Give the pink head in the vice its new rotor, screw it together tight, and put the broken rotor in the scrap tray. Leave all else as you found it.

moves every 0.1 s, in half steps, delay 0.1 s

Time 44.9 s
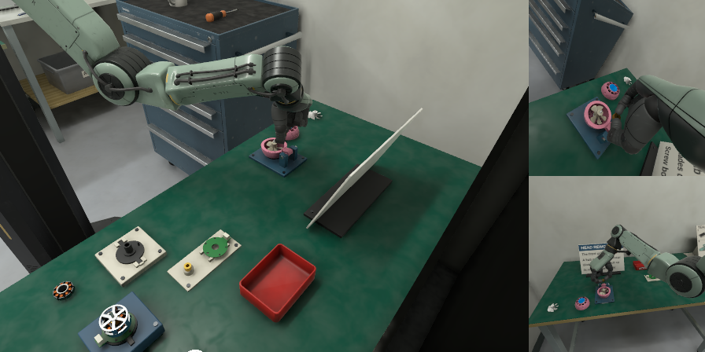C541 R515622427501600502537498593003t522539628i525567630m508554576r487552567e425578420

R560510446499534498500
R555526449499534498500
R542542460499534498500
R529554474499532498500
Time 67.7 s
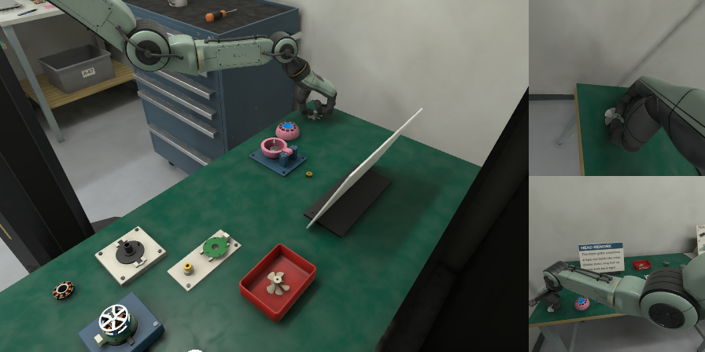C541 R540641485502600500599498514003t522539629i524570631m508552589r487548579e429574455

Rt501505497i501496498
Rt501506498i501495499m500500496r500500496
Rm500500496r500500497
Rm500500496r500500497
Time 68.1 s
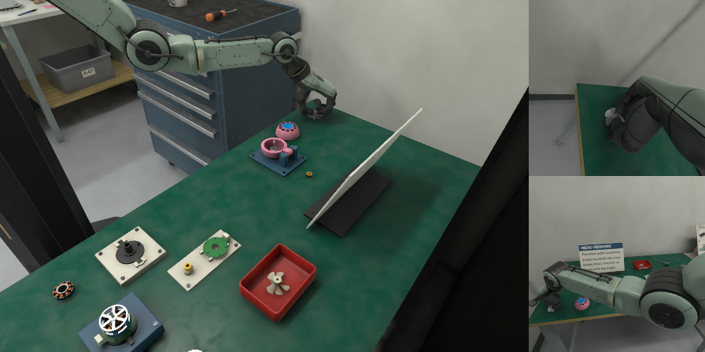C541 R540641485502600500599498514001t522540628i525569630m508552584r487548574e429574455

Ri501495498m500500496r500501497
Rm500500496r500501497
R500498500
R500492500m500501497r500501497
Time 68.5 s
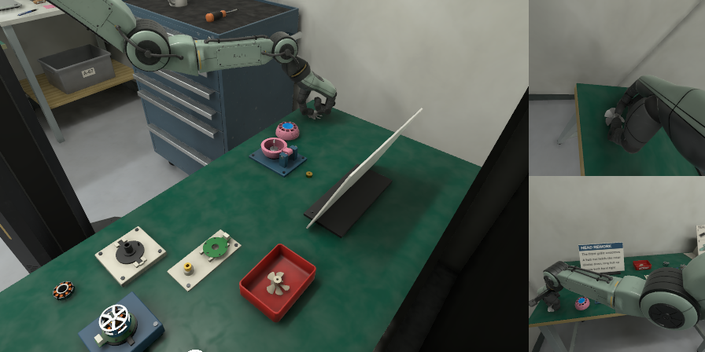C541 R540641485502600500599498514001t523540628i525569630m508552579r487549571e429574455

R499486498
R499480498
R500476500m500501499r499502499
R499466498500498500500
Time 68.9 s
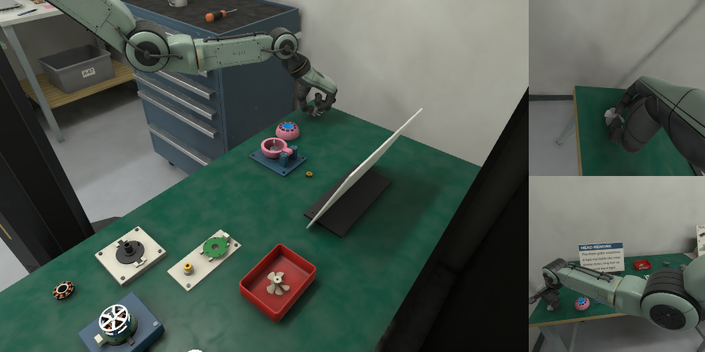C541 R540637485502600500599498514001t522540628i525569630m508553576r487550568e429574454

R497452495500494500500
R490438480500492500500
R480432465500490500500
R466444443498488501500
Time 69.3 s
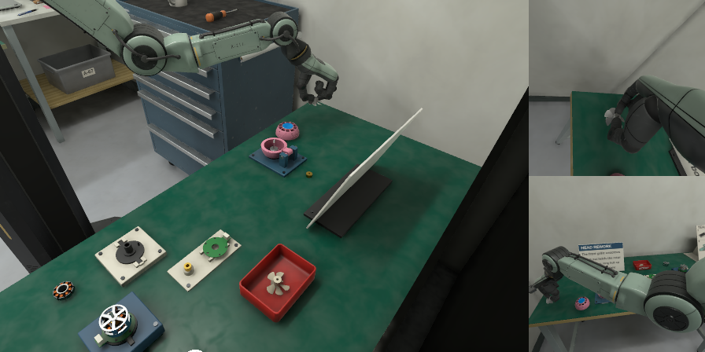C541 R538625482503600500598497518002t522540628i525569630m508554576r486552567e427576453

R452462426499488503500
R447482415501486502500
R445496411501486502500
R444502410499486503500
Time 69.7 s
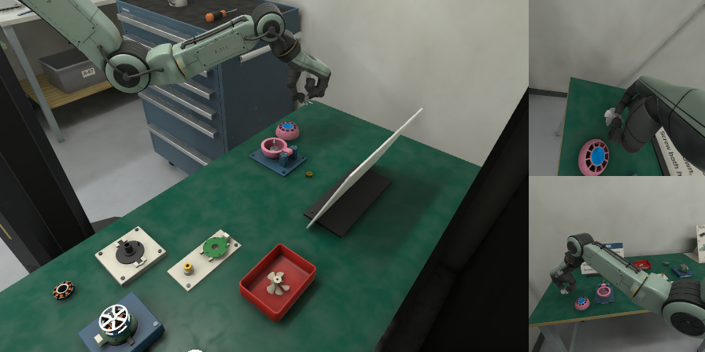C541 R528618465504600500596496528002t522540628i525569630m508554576r486552567e419583444

R443502408499486503500
R442502411499488503500
R445502416499488503500
R452504426499488503500
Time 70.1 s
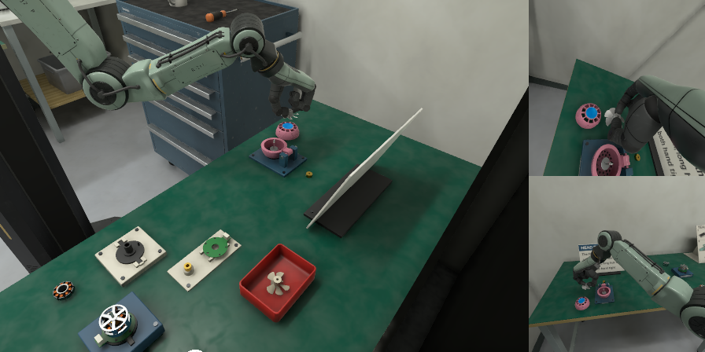C541 R515618446504600500593497538002t522540628i525569630m508554576r486552567e409589435

R460508435499490503500
R470516450501494502500
R477524465501494502500
R488524481
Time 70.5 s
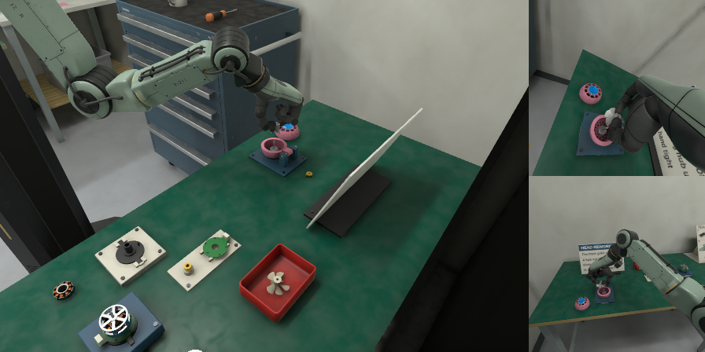C541 R508620434503600501590497543002t522540628i525569630m508554576r486552567e403592430

R497520495
R500514500
R500504500498500501500
R500500500
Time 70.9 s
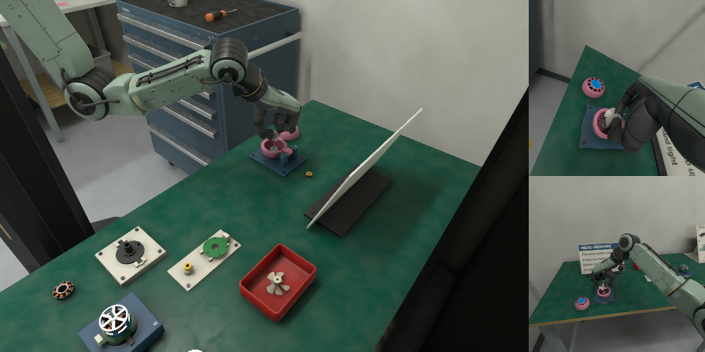C541 R506625431502600501589498545002t522540628i525569630m508554576r486552567e401593430

Rt501505499i500494497
hold
R500502500
R500506500
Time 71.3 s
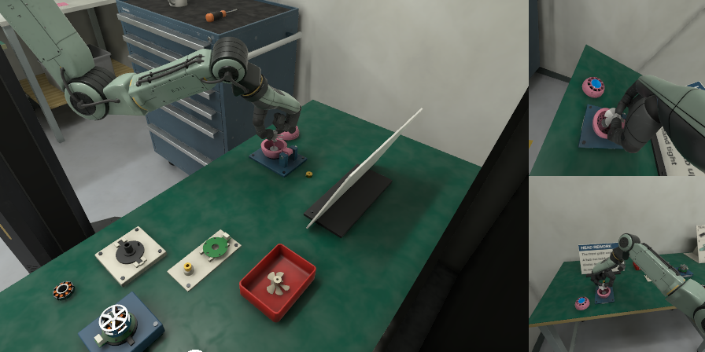C541 R506624431502600500589498545002t523540629i524568630m508554576r486552567e401593430

R498508501
R498508501
R498508501
R498510501
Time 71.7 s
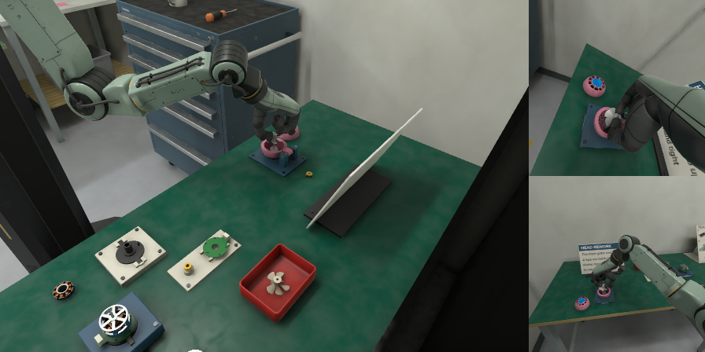C541 R506626431502600500589498545002t523540629i524568630m508554576r486552567e400593430

R500510500
R500512500
R500512500
R500510500
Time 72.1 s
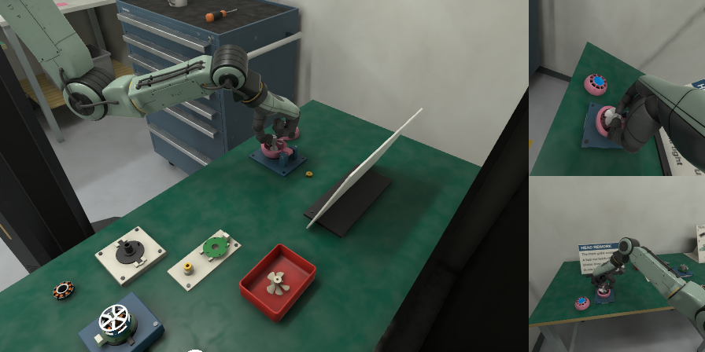C541 R506629432502600500589498545002t523540629i524568630m508554576r486552567e400593430

R500508500
R500510500
R500510500
R499510498
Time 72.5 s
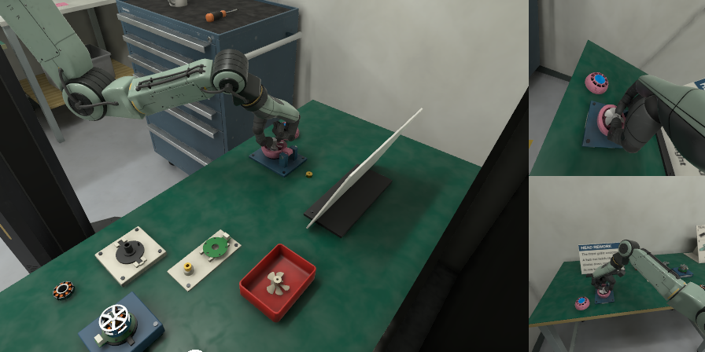C541 R506631432502600500589498545002t523540629i524568630m508554576r486552567e399593430

R499510498
R500510500
R498510501
R498510501
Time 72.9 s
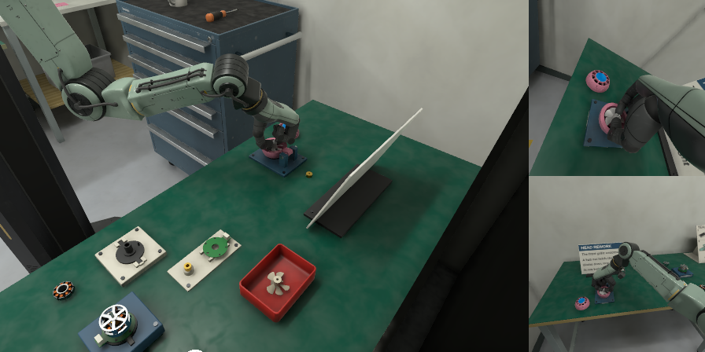C541 R506633432502600500589498545002t523540629i524568630m508554576r486552567e399593430

hold
R500500500
hold
hold
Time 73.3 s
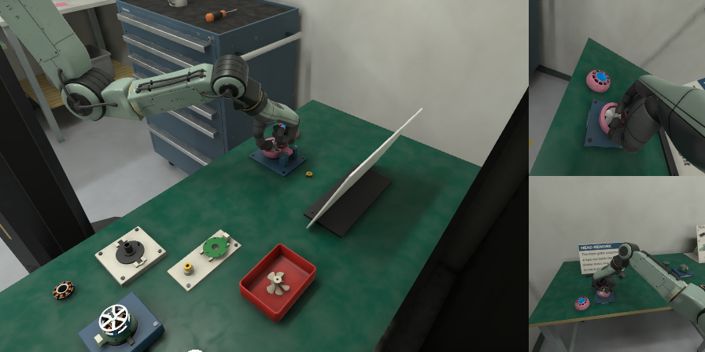C541 R506633432502600500589498545002t523540629i524568630m508554576r486552567e399593430

hold
hold
hold
Rt501504499i501496498
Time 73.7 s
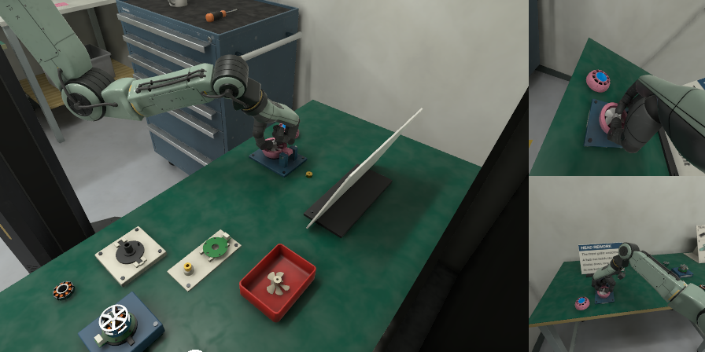C541 R506633432502600500589498545002t523540629i524568630m508554576r486552567e399593430

Rt500501499i500499499
R499500498t500499500i500501500
R500498500500498500500
Rt500499500i500501500
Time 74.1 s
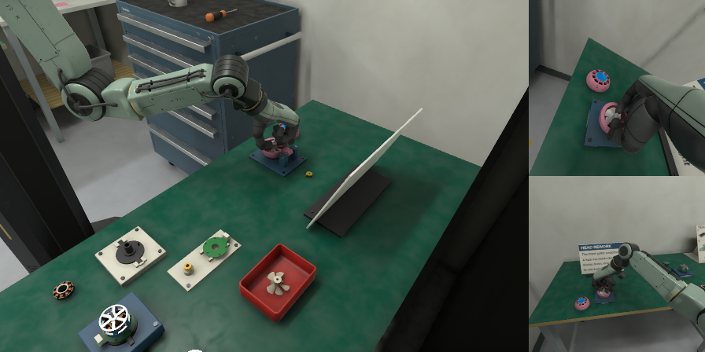C541 R506633432502600500589498545003t523539629i524570630m508554576r486552567e399594430

R500500500t500499500i500501500
Rt500497500i499503500
R500498500500498500500t500496500i499504500
R500490500t500498500m500499502r500499502
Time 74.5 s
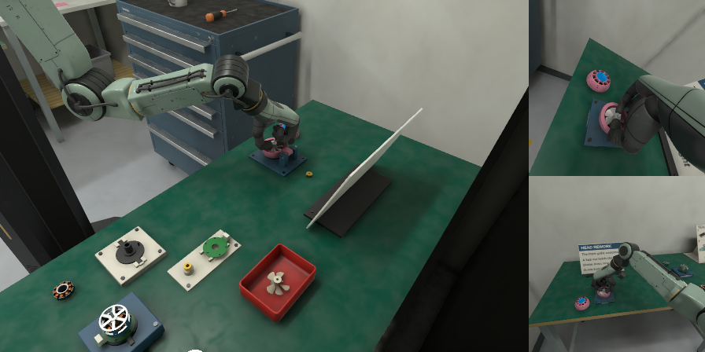C541 R506633432502600500589498546007t523537629i524572631m508554576r486552567e399593430

R500480500t500501500i500503500m500499507r500498506
R500472500m500498509r500499506
R504466498i500501500m500499509r500499507
R515466485500494500500m500500506r501499506
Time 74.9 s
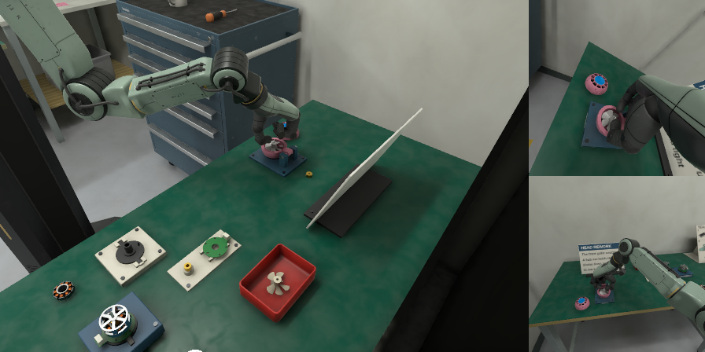C541 R506628432503600500589498546008t522537629i524576631m508552584r486550573e400593430

R532468470500488500500m500501504r501498505
R552476453501484502500
R564488442501480502500
R568500440500480500500
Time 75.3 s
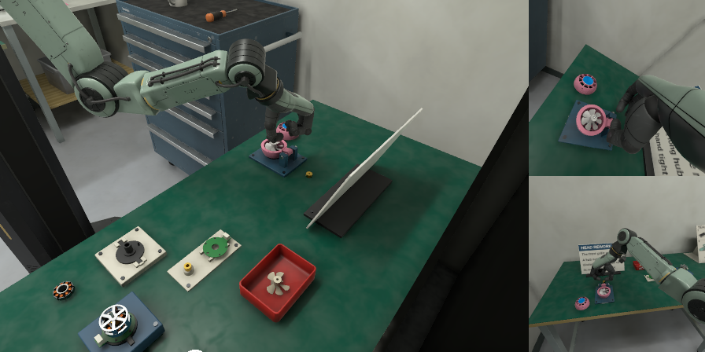C541 R515622424502600501583498555008t522537629i524576631m508553589r487548579e410588426

R562508445500482500500
R552520453499484498500
R540534461499486498500
R524542476501490497500
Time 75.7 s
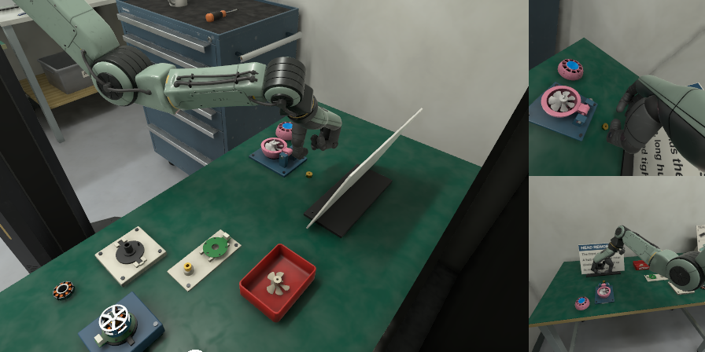C541 R529626412501600501575498566008t522537629i524576631m508553589r487548579e426576417

R509542491501494497500
R500536500
R498526501
R500514500
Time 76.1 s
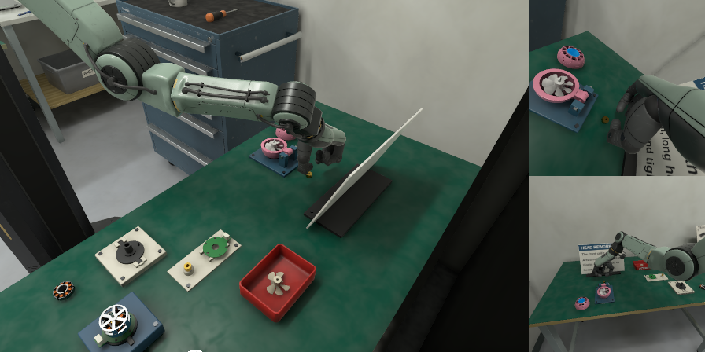C541 R531634410502600502572497570008t522537629i524576631m508553589r487548579e431571414

hold
hold
hold
Rt500498500i500501500
R499504503t500497500i500503500
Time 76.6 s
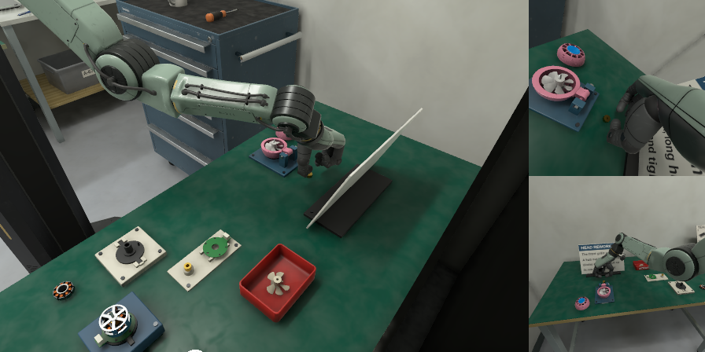C541 R531635410502600501572497569008t522537629i524576631m508553589r487548579e431571414

R497508504
R496508505
R496508505
R497508504
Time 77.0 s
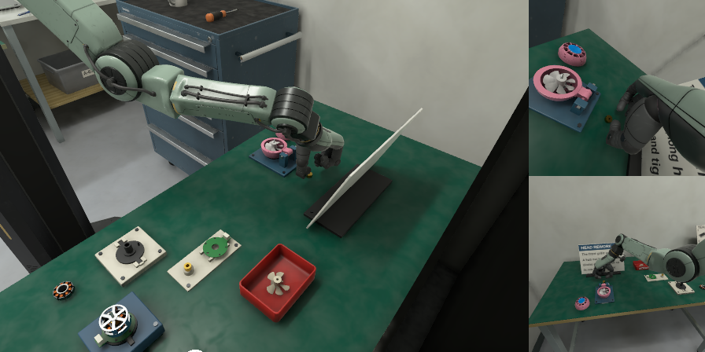C541 R530637411502600501572497569012t522534629i524579631m508553589r487548579e430572414

R497510504
R497510504
R497510504
R496508502
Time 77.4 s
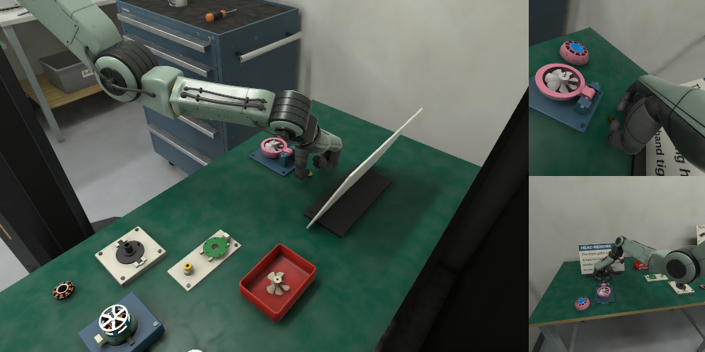C541 R530639412502600501572497569012t522534629i524579631m508553589r487548579e430573415

R496508502
R500508500
R500510500
R500510500
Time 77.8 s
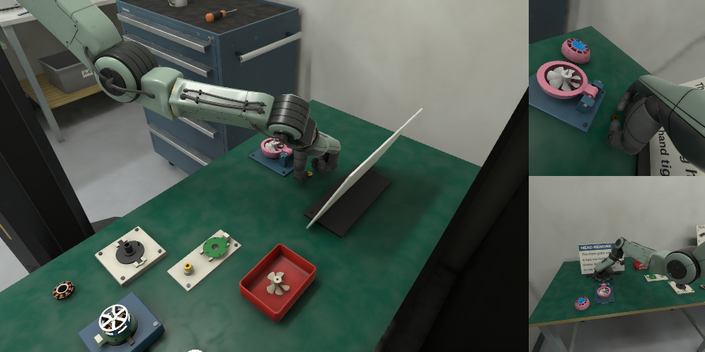C541 R529641412502600501572497569012t522534629i524579631m508553589r487548579e429573415

R500510500
R500508500
R500508500
R500506500
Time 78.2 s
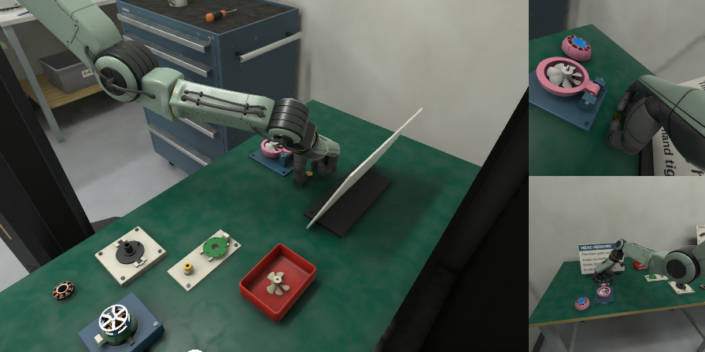C541 R529643412502600502572497569012t522534629i524578630m508553589r487548579e430573415

R500498500i499500501
hold
hold
hold
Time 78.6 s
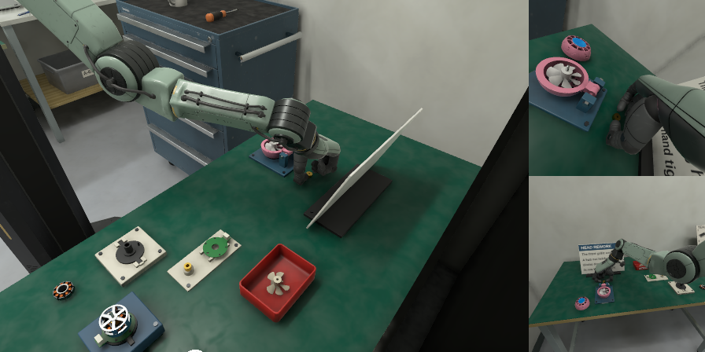C541 R529643412502600501572497569012t522534629i523578631m508553589r487548579e430573415

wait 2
Rt500503500i501497500
Rt500505500i501495500
Ri501495500
Ri500495500
Ri500495500
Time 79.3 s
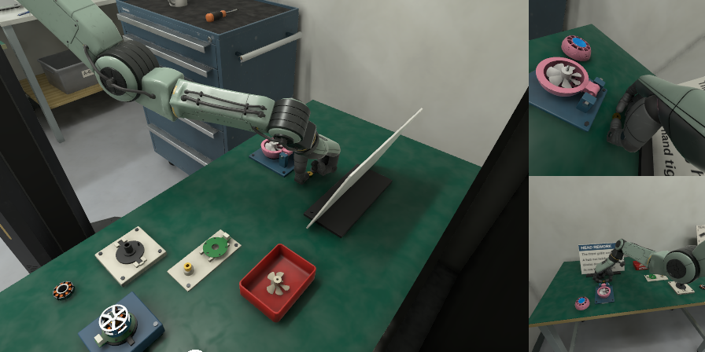C541 R530643412502600501572497569006t522538629i524574631m508553589r487548579e430573415

Rt500501500i501495500
Rt500502500i500499500
Rt500500499i500498499
Rt500502498i500497498m500500497r500500498
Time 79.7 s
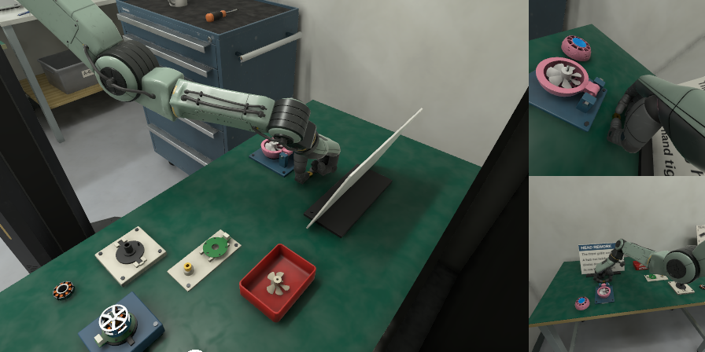C541 R529643412502600501572497569003t522539629i524570631m508553589r487548579e430573415

Rt500504497i501494497m500500496r500500496
Rm500500496
R500500500t501506498i501494498m500500496r500500496
Rm500500496r500500497
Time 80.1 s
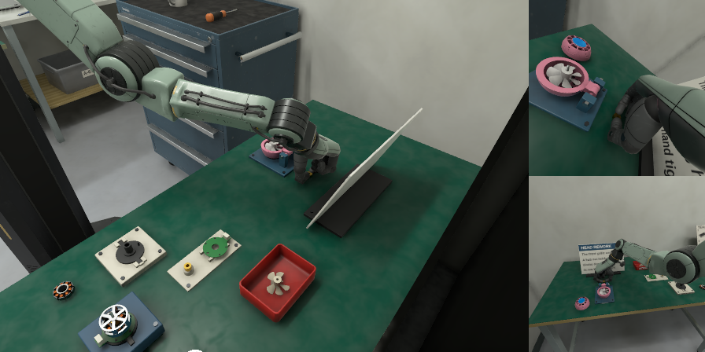C541 R529643412502600501572497569002t522540628i524568630m508553585r487548575e430573415

Rm500500496r500500497
Rm500500496r500501497
R500498500
R500492500m500500497r500501497
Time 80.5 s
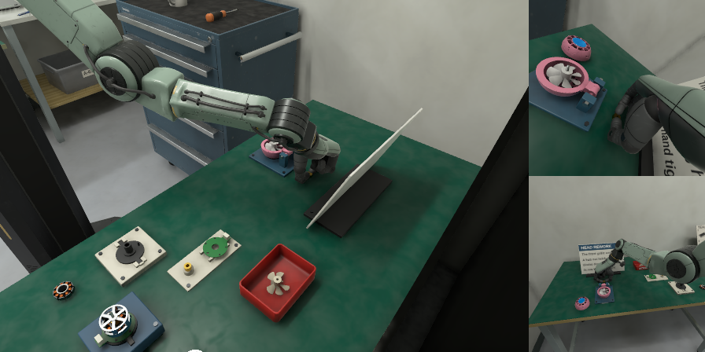C541 R530643412502600501572497569001t522540628i524568631m508553580r487549571e430573415

R500486500
R500482500m500501497r500501498
R500478500498496501500
R500468500500490500500r499502499
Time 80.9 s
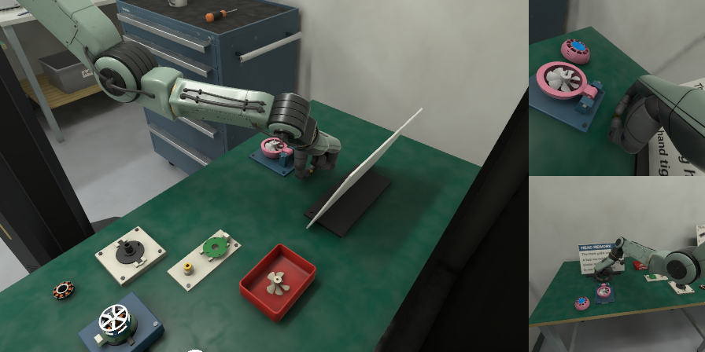C541 R529640412502600501572498570002t522540628i524568631m508554576r487550569e429573415

R496458502500482500500
R492452506500474500500
R485450515501468502500
R477454521501466502500
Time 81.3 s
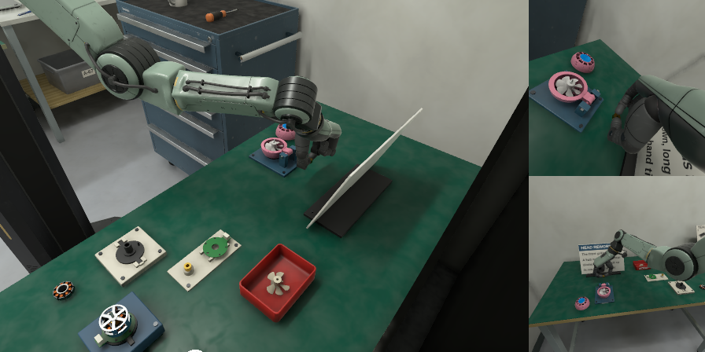C541 R529630413503600501560497580002t522540628i524568631m508554576r486552568e431571414

R470462529501466502500
R462476536501466502500
R460486539501466502500
R458494540501466502500
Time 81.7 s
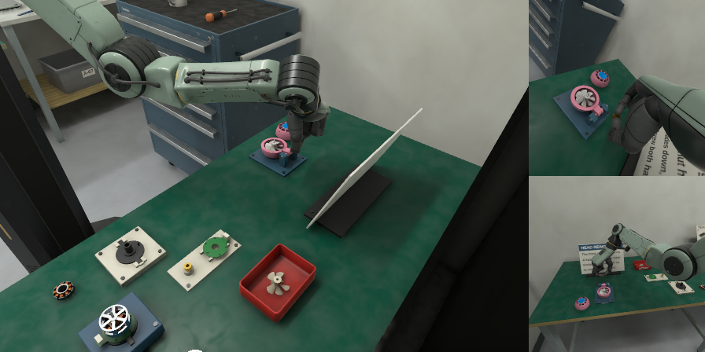C541 R523623419502600502540497592002t522540628i524568631m508554576r486552568e432571415

R459500542501466502500
R457504543499466503500
R459506539499468503500
R466510534501472502500
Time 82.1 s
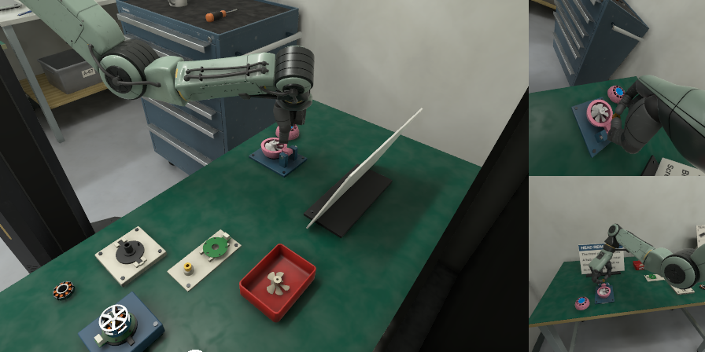C541 R513622429502600502512498599002t522540628i524568631m508554576r486552568e430574420

R474514525501478502500
R488518511501488502500
R497516504
hold
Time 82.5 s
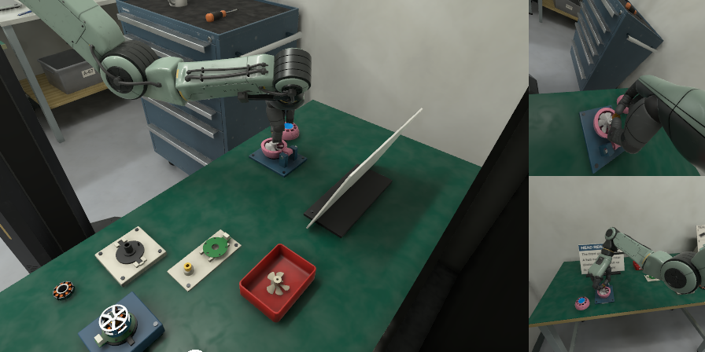C541 R508626434501600502498498600002t522540628i524568631m508554576r486552568e429575422

hold
R500500500
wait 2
R500502500
R500506500
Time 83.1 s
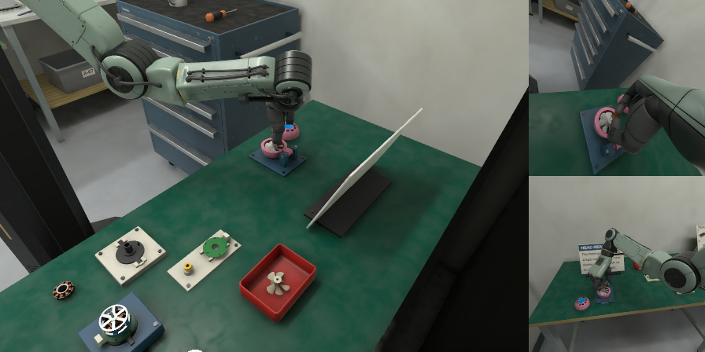C541 R509626434501600502498498600002t522540628i524568631m508554576r486552568e429575422

R499508498
R499506498
R500506500
R500508500
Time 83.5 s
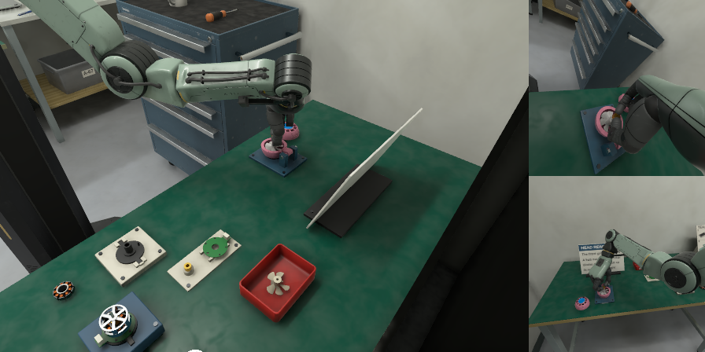C541 R509628434501600502498498600002t522540628i524568631m508554576r486552568e429575422

R500508500
R500506500
R500508500
R500508500
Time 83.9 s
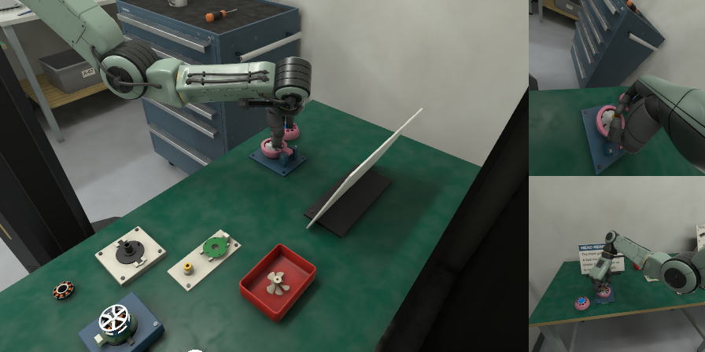C541 R509629434500600502498498600002t522540628i524568631m508554576r486552568e429575422

R500500500
Rt501504499i501494496
hold
R499500498
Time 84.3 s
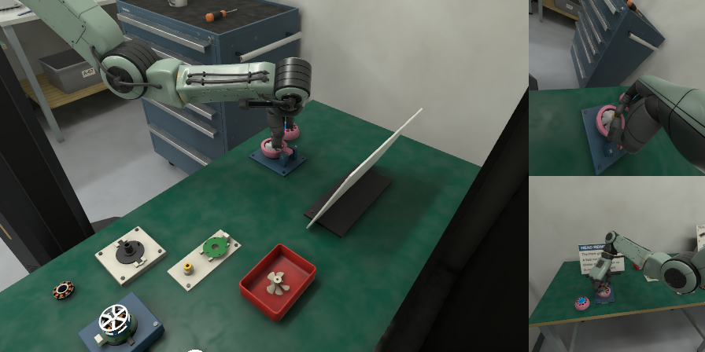C541 R509630434500600502498498600002t523540628i524568630m508554576r486552568e429575422

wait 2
R499500498500504500500
R501500497500522500500
R500500496500546500500
R500500496500566500500
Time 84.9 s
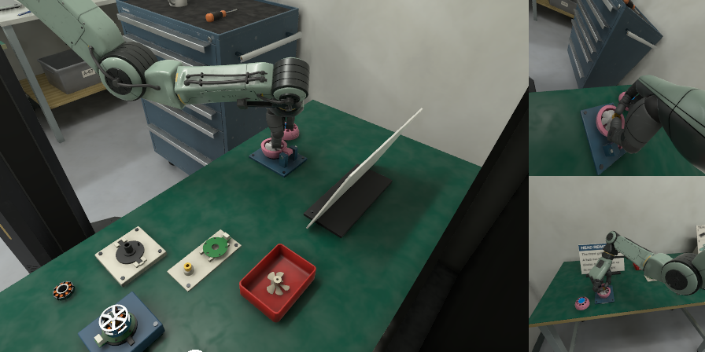C541 R509630434500600502505498600002t523540628i524568630m508554576r486552568e427577422

R500502496499580498500
R498502496501582497500
R498502496502578499500
R498502496500578500500
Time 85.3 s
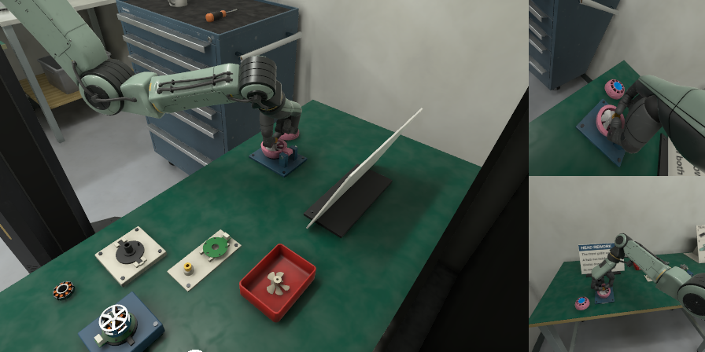C541 R508630432502600501558498581002t523540628i524569630m508554576r486552568e411587425

R498502496499574498500
R499502498499568498500
R499502498499564498500
R499500498499542498500
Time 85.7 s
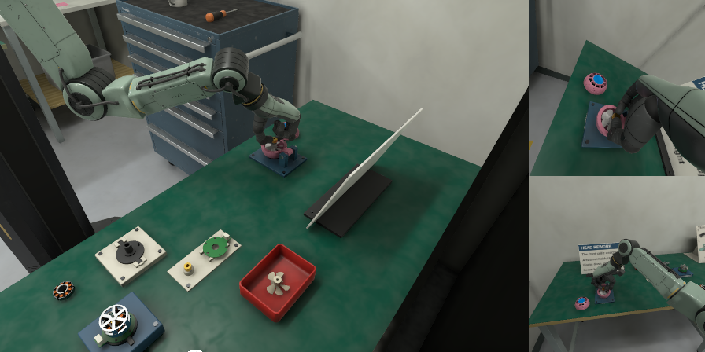C541 R507630431502600500590498543002t523540628i524568630m508554576r486552568e399594430

R499500498499516498500
hold
hold
R500502500t501503499i501496498
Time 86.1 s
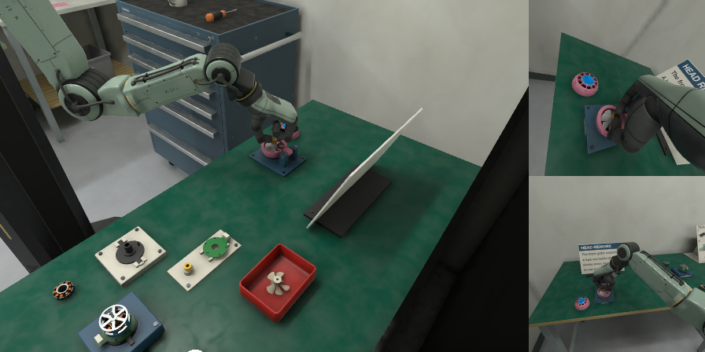C541 R506630431503600500598497519002t523540628i525568630m508554576r486552568e395595432

Rt500501500i500499500
R500500500501498502500t500499500i500501500
hold
R500500500500498500500t500499500i500501500
R500496500t500499500i500501500
